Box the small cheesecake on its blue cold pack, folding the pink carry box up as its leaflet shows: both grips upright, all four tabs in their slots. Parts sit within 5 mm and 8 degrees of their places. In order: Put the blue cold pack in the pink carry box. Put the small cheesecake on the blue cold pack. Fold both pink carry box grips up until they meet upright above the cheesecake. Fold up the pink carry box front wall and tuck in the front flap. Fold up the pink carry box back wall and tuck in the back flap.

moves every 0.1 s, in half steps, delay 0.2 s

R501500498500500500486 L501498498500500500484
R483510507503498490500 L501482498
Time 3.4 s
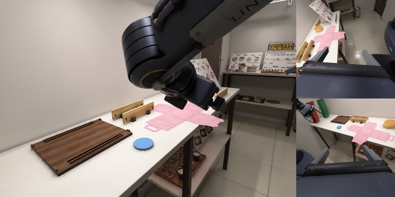C517 R635529400410544502506509599110e687453339 L528533344551547572568529433110e549461263

R454528519505496476500 L503456499500500500469
R432540529506494468500 L501442504
R425546533507494464500 L498448512503502499500
R427546532507494463500 L494462525508504496500
R427544532509494463500 L492472539513504493500
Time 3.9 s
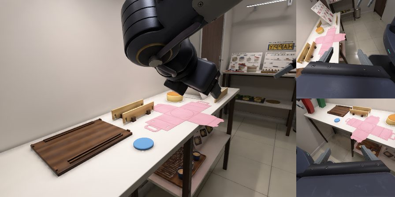C517 R625536405419558500504505600096e689454343 L527525345551547572568529433079e552460261

R427544534509494463500 L490480547514506494500
R427544534509494465500 L488488551514506494500
R424544535509494465500 L485492554515506492500
R425544533509494463500 L486492552515506492500
R427544532511494464500 L486492550515506492500
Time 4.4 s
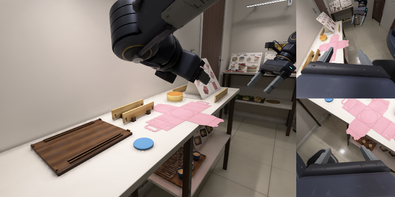C517 R605548413442581500498498600096e688458363 L525519356557537574567532433079e546463266

R427544532511494466500 L489492549514506494500
R430542537509496465500 L488492551514506494500
R433540542507496463500 L488492551515506492500
R439536548508494467500 L488494551515506492500
R443532554506494473500 L488492551515506492500
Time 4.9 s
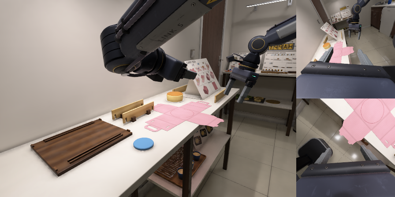C517 R586559423470595505490492599096e666466384 L521518370563523574565537433079e535470275

R452526558507496477500 L488492551514504494500
R455524564507496479500 L488492551514504494500
R456522568507496479500 L488492551513506493500
R457522570505496478500 L488494551513506492500
R464518554505498485500 L494498540510504495500
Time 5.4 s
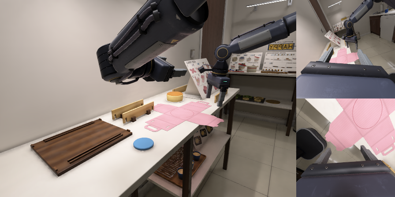C517 R571567438493599509484490598096e640479393 L517516383568510573564541435079e526480285

R480512531 L502506521
R492502512502500501500 L506506506502500501500
hold
hold
hold
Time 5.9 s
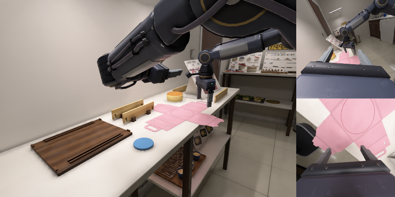C517 R565571448502599511482489598096e626493396 L516517391570503571563543435079e522487292

hold
hold
R503496499 L505496497
hold
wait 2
R508510500 L507508504
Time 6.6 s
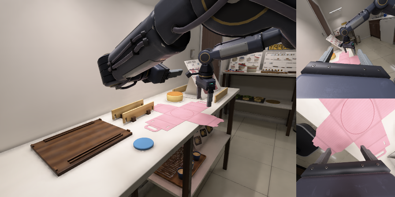C517 R565570448502599511482489598096e626493396 L516517390570503571563543436079e522487292

R512524502 L512520510
R510538501e504518514 L512530514
R506546500 L512536516
R503548499 L512538514
R499540497 L512534514
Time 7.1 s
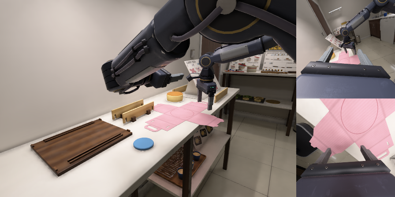C517 R566578448502599511482489598096e626495398 L518523393570503571563543436079e521490294

R493526496 L511520512
R489510495 L513510512
R488502492 L513500510
R488500490 L516498509
R494498494 L511498505
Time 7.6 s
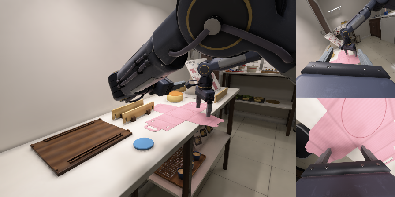C517 R564584447502599511482489598096e624499398 L520528397570503571563543436079e520492297

hold
hold
hold
R502482494 L502482492
R502468486 L503468484
R502458467 L504458468
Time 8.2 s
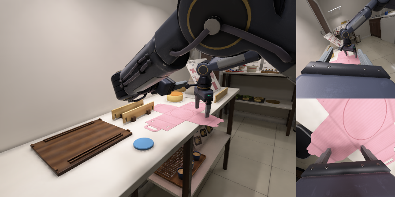C517 R563584447502599511482489598096e623499398 L521528398570503571563543436079e521492297

R503460449 L503460451
R502470425 L502470427
R504484407 L502484406
R502494398 L505494397
R503496396 L505496397
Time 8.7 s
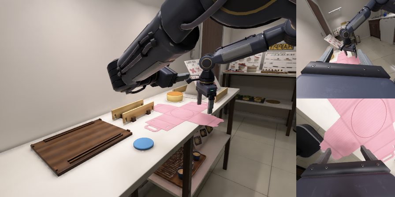C517 R563575434502599511481489598096e627486391 L522519385570503571564543436079e524482285

R503498396e506464468 L505496397
R504498394e504468468 L504498394
R506496395e501470465 L504498394
R504496399e497474463 L505498397
R504500401e489474455 L504500399
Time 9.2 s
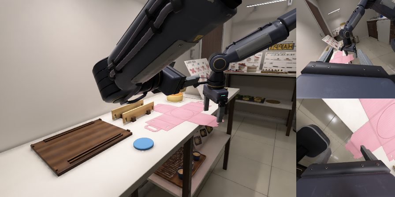C517 R563575410502599512481489598096e628477383 L522519361570503572564543436079e529475272

R504506407e481474440 L504506405
R503514423e475482440 L503516423
R503520444e475492452 L505520445
R503518471e482498471 L503518470
R505510491e488500484 L503508490
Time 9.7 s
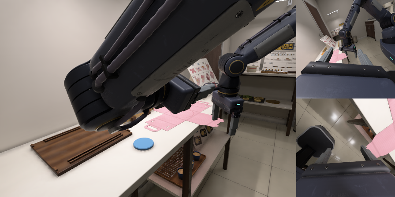C517 R564576384502599512481489598096e624470368 L522521335570503572564543436079e535471262

hold
L504500501
hold
hold
R502504501 L503506499
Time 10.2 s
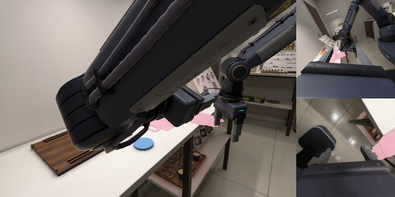C517 R564579382502599511481489598096e623470366 L522523333570503571564543436079e535471261

R502512501500500500506e488506492 L503512499500500500506
R504514501e487504490 L501512498
R506508502e490502491 L499508497
R514504509e500498494 L492504491
R520500510e506496495 L487500488
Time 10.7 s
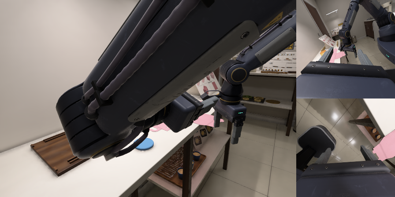C517 R564581382502599511481489598096e621470364 L522525333570503571564543436085e533472262

R516498509 L488498490
L497498495
hold
hold
hold
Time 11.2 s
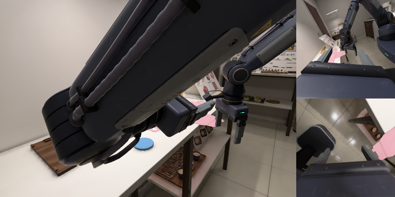C517 R567581384502599511481489598102e622470363 L519525331570503571564543436085e532473261

hold
R531484508500494500500e519482491 L488484477494502506500
R557472520499488502492e544468495 L474474456486504512509
R563472534499482502500e555472511 L464476447478506518500
R551486545499480502500 L461488456473508521500
R542494555499478502500 L459498464470508522500
R537498557499476502500 L460502467469508524500
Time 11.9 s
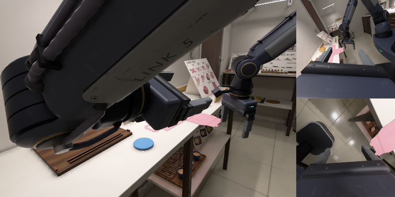C517 R576577389500599511472489595102e631465365 L513522323571518568557540429094e535471260

R535498557499476502500 L460502467471508525500
R536498559499476502500 L460504467471508525500
R537500562497476501500 L456506461469508524500
R540502565497476501500 L452508460469510524500
R540506565499478502500 L454514460469510524500
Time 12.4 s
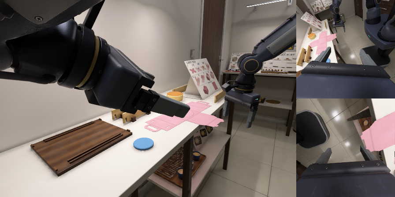C517 R585577404496599510452490587094e641465375 L502523313568550553544530415094e534472263

R540514561499478502500 L458522460469508524500
R540528554499478502500 L463532459472508523500
R536536547499482502500 L466538462477506520500
R526532531499488502500 L477534474483504514500
R514520515499494502500 L490522486491502508500
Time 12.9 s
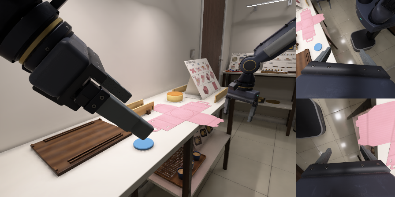C517 R595581420493599507436490576094e647469385 L490529303559575532533514406094e531474267

R507508504 L498510493
hold
hold
hold
R502500501
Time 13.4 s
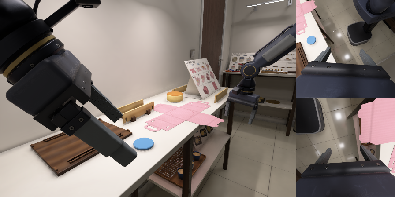C517 R597585423492599506433490573094e647471387 L487533300555579527531510405094e530475267

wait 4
R506472487494512506500
R509444478488526513500
R513428473484532518500
R511430472482532517500
R513432473480532517500
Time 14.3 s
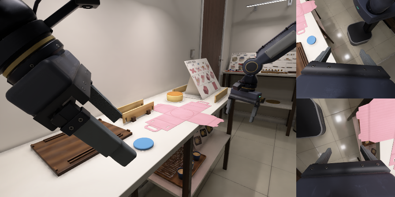C517 R598580421488599503440490579094e652468385 L487533300555579527531510405094e530475267

R511432472482530517500
R513432473482530517500
R510436474483530516500
R507458483488520511500
hold
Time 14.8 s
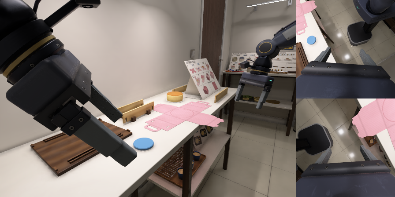C517 R601562414472596494466496594094e667461376 L487533300555579527531510405094e530475267

hold
hold
hold
hold
B502498501
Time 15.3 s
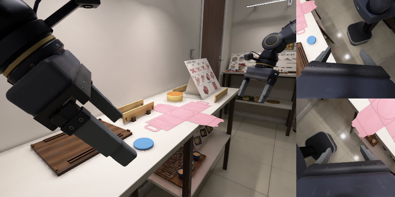C517 R601557412467594491475500597094e671460373 L487533300555579527531510405094e530475267

B508493502
B517485505
B526477507
B533470510
L503498503 B540464512
B546460513
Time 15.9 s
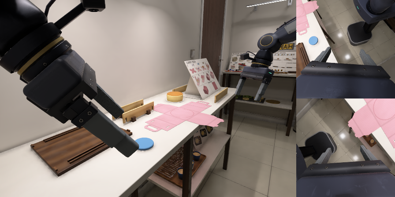C517 R600557422467594491473500596094e670460387 L487533308555579528532510406094e531475278

B550457514
B552455515
B553454515
B549456514
B546459513
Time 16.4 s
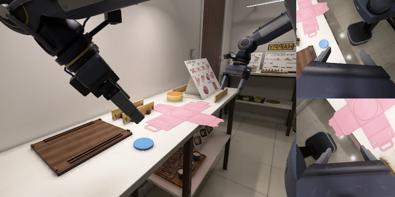C517 R595557449468594489469500595094e666460415 L487533331554579530537510408094e533475301

B542463513
B536469510
B529475508
B519483505
R502496494 B510490503
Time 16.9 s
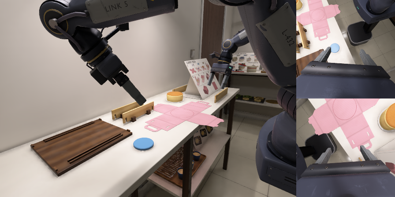C517 R589557478468594488464500593094e662460447 L487533355552579532541510409094e533475326

hold
hold
hold
hold
hold
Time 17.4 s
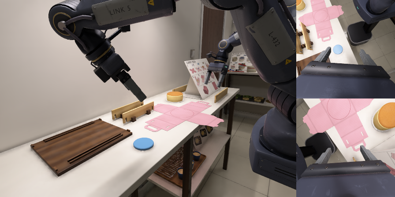C517 R588556484468594488463500593094e661460454 L487533360552579533542510410094e534475332

hold
hold
L504516508496484501504
L504536514493468502500
L505546518491462501500
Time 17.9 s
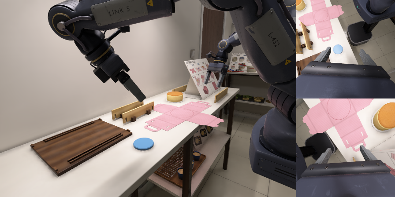C517 R587557485468594488463500593094e661460454 L487534361550579534545509411094e534474332

L505544518491462503500
L505544518491460503500
L505542518491462503500
L505544518491462503500
L505546518491462503500
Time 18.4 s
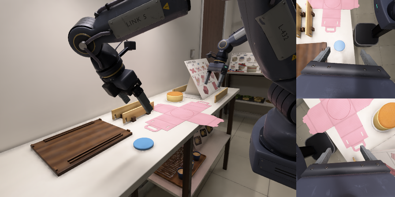C517 R587557485468594488463500593094e661460454 L487545365537583542570504429098e538471332

L504550520491462501500
L505556525491462501500
L505560525491460503500
L506556523491460503500
L506552523491460503500
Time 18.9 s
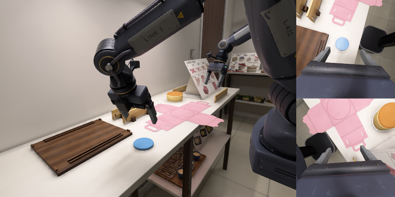C517 R587557485468594488463500593094e661460454 L488561372519588544592500460098e542468333

L504548520491466503500
L505544518495478503500
L506544521
L505552525
L506560529500500500500
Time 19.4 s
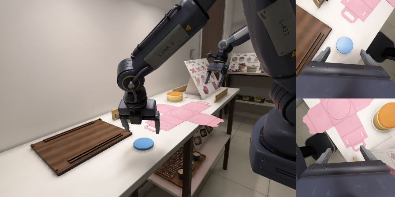C517 R587557485468594488463500593094e661460454 L489574377507590543599500484098e541468336

L506542521
L504516508
L503498499
hold
hold
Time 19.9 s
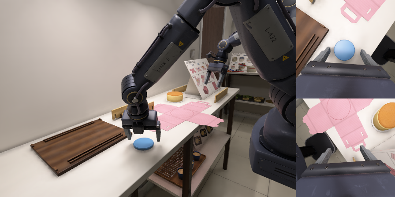C517 R587557485468594488463500593094e661460454 L490583382507590542599500484098e536472338

hold
hold
L500498500
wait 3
L501508503
L502518507
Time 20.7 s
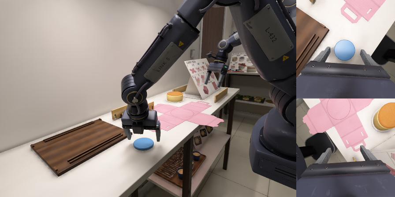C517 R587557485468594487463500593094e661460454 L489582382507590542599500484098e536472338

L501522509
L502520507
L501512504
hold
hold
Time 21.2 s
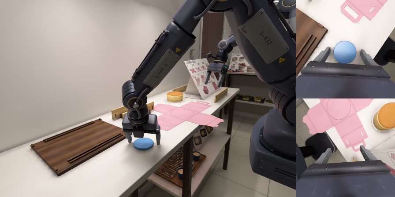C517 R587557485468594487463500593094e661460454 L489587383507590542599500484098e533475339

L503498499500500500474
hold
hold
hold
hold
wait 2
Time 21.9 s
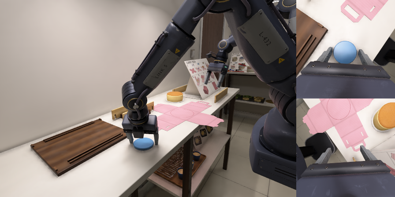C517 R587557485468594488463500593094e661460454 L489587383507590542599500484077e533475340

hold
L503466503500500500494
L508436509
L525438533499502502500
L544462560500506500500
L557484580500508500500
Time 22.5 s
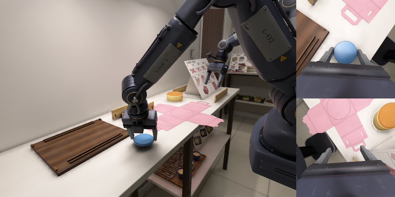C517 R587557484468594488463500593094e661460454 L490579385507590542599500484077e538470340

L561494588500508500500
L565498594500508500500
L566498592500506500500
L566498592502506501500
L566500592502508501500
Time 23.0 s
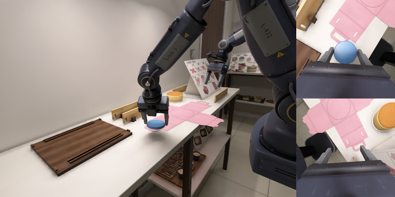C517 R587557485468594488463500593094e661460454 L505576407510591541597500477077e542467348

L564500591500508500500e502504549
L567498594500508500500
L567498594500508500500
L566500592502506501500
L564500591503506499500
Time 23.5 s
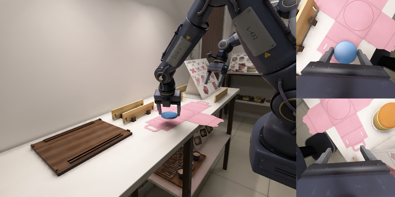C517 R587557485468594488463500593094e661460454 L520577429512591541596500472077e543467359

L564498591503508499500
L563502587500508500500
L557510579500506500500
L540528554
L519540525502502501500
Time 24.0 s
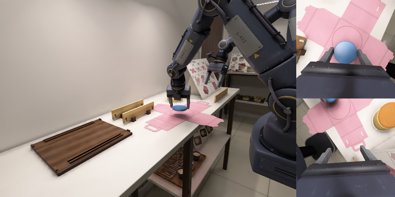C517 R587557485468594488463500593094e661460454 L538578455515591540594500465077e549471380

L506530506
L501510498
hold
hold
L501498498
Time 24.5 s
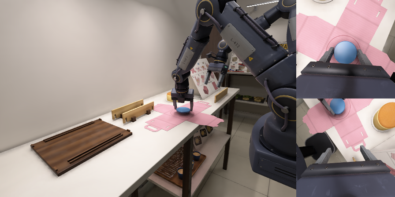C517 R587557485468594487463500593094e661460454 L542584461516590540593500464077e548474385

hold
L499502497
L494510498
L492514498
L496514499
L501508498500500500517
L501502498
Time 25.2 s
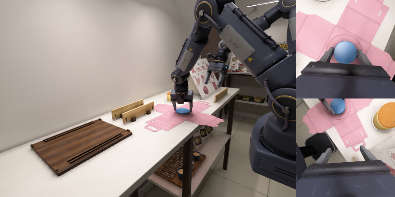C517 R587557485468594487463500593094e661460454 L541586460516590540593500464077e547476386

hold
hold
hold
hold
hold
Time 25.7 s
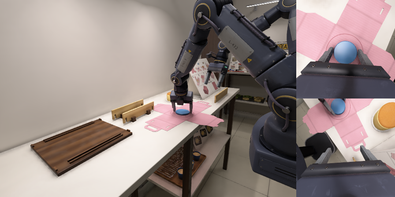C517 R587557485468594487463500593094e661460454 L541587460516590540593500463094e547476386

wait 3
R468506523504504489505 L501470498
R435514547508508475500 L499442502500500500486
R415518559510510469500 L495434517503502499500
R419518559511512470500 L492450533508504496500
R425518558511512470497 L488466559518508491500
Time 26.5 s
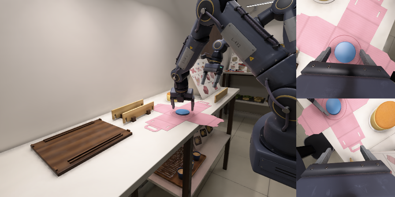C517 R579559491479597491467501594099e645464459 L541580461516590540593500463094e550473383

R432518558511510472500 L479478581523510488500
R439520561508508480500 L473488594525512487500
R449520564505504489507 L475488599528512486500e440580530
R458522567504502495500 L474488603529512486500
R467522567503502497500 L475488601529512486500
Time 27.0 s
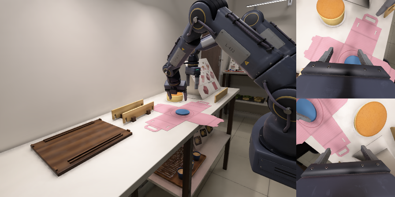C517 R562563505500600499475501597099e622477463 L536573478526582551590499457080e542480386

R472522564501502496500 L477490600527512487500
R473520561 L478492590525510487500
R479516542503500499500 L490500560517506493500
R487508521 L499508525
R494500505
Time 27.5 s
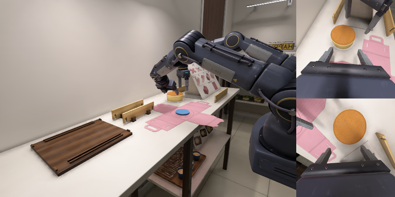C517 R552569523505600500477501597096e608499471 L530570504541564565585499447080e533505397

L503500499
R501498498
hold
hold
hold
hold
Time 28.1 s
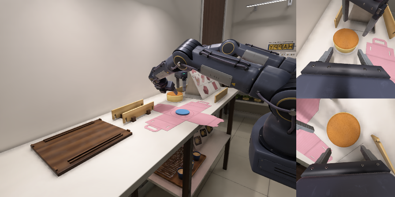C517 R550571526505600501477500597096e606505472 L530572507542562566584500446080e533509400

hold
L501500496
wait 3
R504512493 L504508501
R507526492 L505518504
R506538494 L508530507
R505544497 L509536511
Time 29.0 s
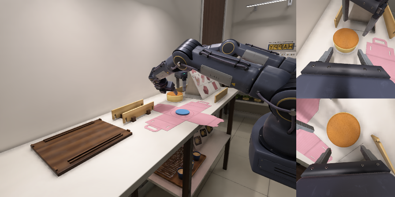C517 R551572525505600501477500597096e606504472 L530573508542562566584500446080e533510400

R501546498 L510536514
R499542497 L510534514
R493526496 L510522514
R490510493 L511510512
R487500490 L514500509
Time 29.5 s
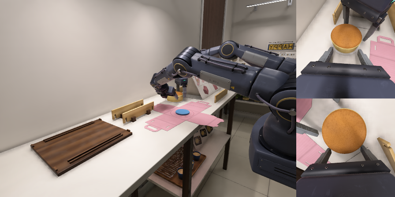C517 R550583525505600501477500597096e605508473 L532582511542562566584500446080e534517404

R489498488 L513498506
R490498491 L513498504
R493498489
L513498504501502498500
hold
